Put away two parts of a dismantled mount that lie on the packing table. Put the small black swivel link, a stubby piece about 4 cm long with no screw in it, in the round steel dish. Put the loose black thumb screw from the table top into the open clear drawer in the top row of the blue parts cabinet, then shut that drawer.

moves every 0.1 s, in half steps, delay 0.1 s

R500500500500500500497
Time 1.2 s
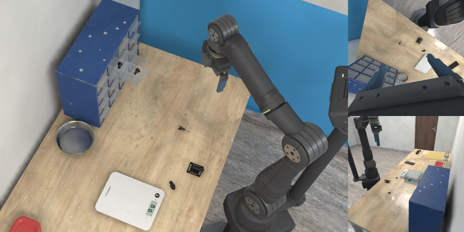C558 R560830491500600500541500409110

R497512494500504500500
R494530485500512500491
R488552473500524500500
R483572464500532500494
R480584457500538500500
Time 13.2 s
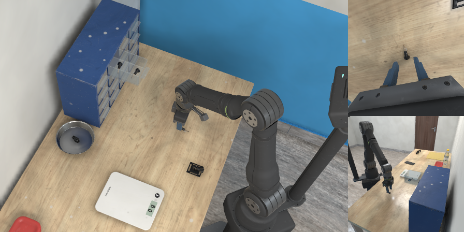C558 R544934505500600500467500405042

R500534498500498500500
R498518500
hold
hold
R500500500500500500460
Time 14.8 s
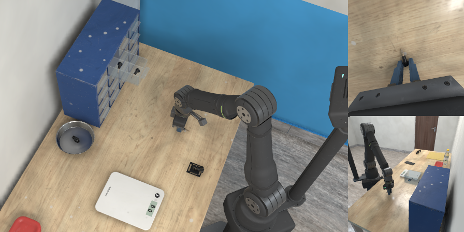C558 R544942505500600500469500405017

R493422505500488500500
R485406508500484500500
R478398513500484500500
R470398518500484498500
R465396523498482498500
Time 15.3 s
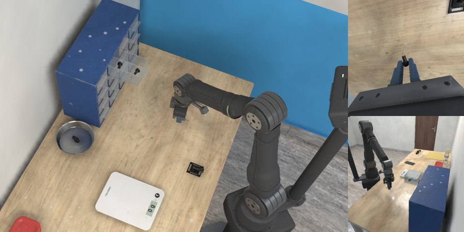C558 R542925506500600501478500403017

R461398524500482500500
R459398524500482500500
R459398524500484500500
R459400524500484500500
R459400526500482500500
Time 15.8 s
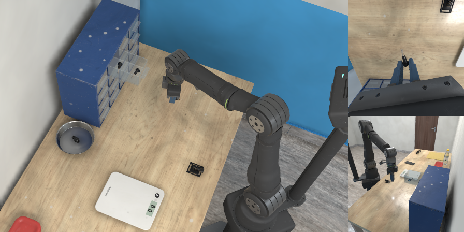C558 R533898512500600500493500400017

R453402527500480500500
R448406530500480500500
R434418534500480500500
R425430541500480500500
R416450545500480500500
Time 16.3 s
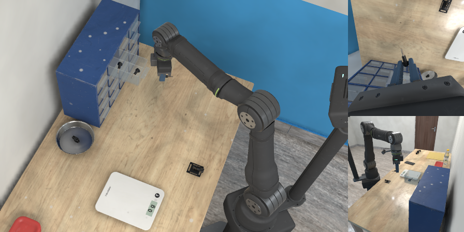C558 R521873519500600500510500400017

R408466546500478500500
R402486547500480500500
R407500544500482500500
R426510535500486502500
R445512524500490502500
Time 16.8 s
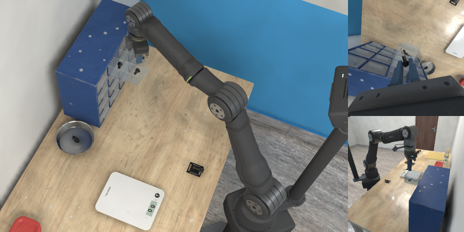C558 R497862530501600500528500404017

R472508514
R489506506
hold
hold
R500524502
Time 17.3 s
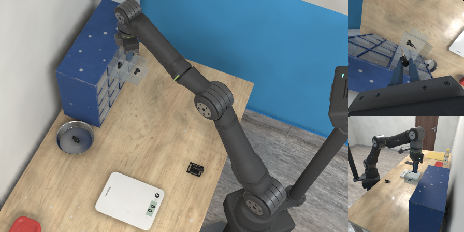C558 R489864534500600500533500406017

R500548500
R498568500
R498572500
R500570502
R500554500500500500510
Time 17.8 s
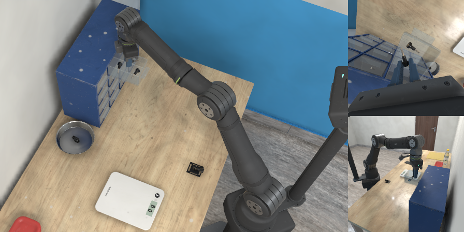C558 R489876534500600500533500405017

R500530500500500500508
hold
hold
hold
hold
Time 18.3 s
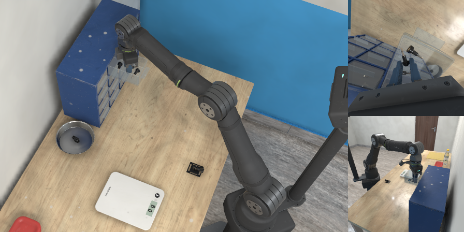C558 R489884534500600500533500405025

hold
hold
R500474500
R500446500
R506418497
R515410494500502500500
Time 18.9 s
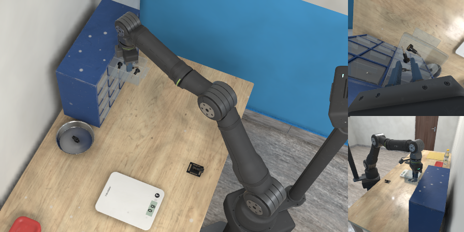C558 R489880534500600500533500405025

R536430483500516500500
R553468476500532500500
R568488468500540500500
R572498467500540500500
R572506465500542500500
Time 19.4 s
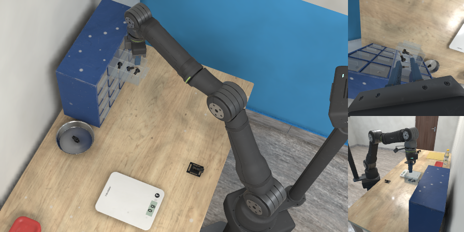C558 R497865530500600501519501402025

R563516473500542500500
R543534480500540500500
R529552488500540498500
R509560495498536498500
R500552500500530500500
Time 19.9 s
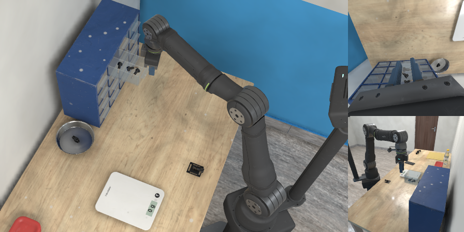C558 R513871523500600501479500402025

R485536506500518500500
R471518510500508500500
R456508517
R444502520
R437500525
